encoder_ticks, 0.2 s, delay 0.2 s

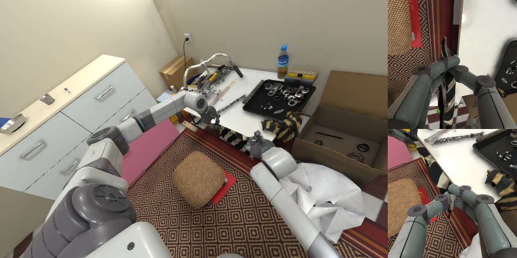R joints 56 -14 -68 66 11 -34 101, 639 331 493, 40 72 -57, 87 -49 0, 0, tips 0 -4 145, 12 2 147, -12 6 145. L joints 43 73 -28 81 -105 59 -1, 641 545 494, 26 -1 -97, 97 0 26, 0, tips 0 1 144, 12 3 144, -12 -3 148. Torso joints 22. Camera 319 71 1123, 26 65 -71, 66 -66 -36
2684,1893,1277,2799,2178,1663,3192,0,0,-4,145,12,2,147,-12,6,145,2533,2877,1726,2975,857,2723,2041,0,0,1,144,12,3,144,-12,-3,148,22

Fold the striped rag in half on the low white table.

2684,1893,1277,2799,2178,1663,3192,0,0,16,134,12,-16,138,-12,-6,139,2533,2877,1726,2975,857,2723,2041,0,0,-17,133,12,15,137,-12,17,138,22
